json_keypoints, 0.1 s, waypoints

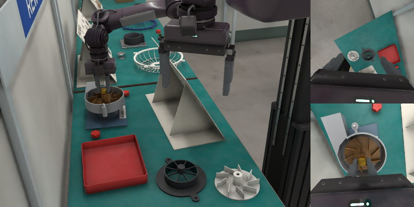R 478 -405 902, 0 0 -100, -97 26 0, 25. L 345 236 1208, 0 0 -100, 82 -57 0, 110. Base. Camera 562 795 1514, -20 -84 -50, -97 26 -4
{"right": {"points": [478.2, -405.2, 1021.8, 500.0, -410.5, 901.7, 456.5, -398.9, 901.8]}, "left": {"points": [344.6, 236.0, 1327.8, 397.9, 198.8, 1207.8, 291.4, 273.3, 1207.7]}, "base": [0.0, 0.0, 0.000]}

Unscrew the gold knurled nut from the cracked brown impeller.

{"right": {"points": [476.6, -406.8, 1023.5, 486.1, -404.3, 903.5, 466.4, -408.1, 903.5]}, "left": {"points": [344.0, 236.5, 1327.7, 397.6, 199.4, 1207.8, 291.1, 273.9, 1207.6]}, "base": [0.2, 0.0, 0.001]}
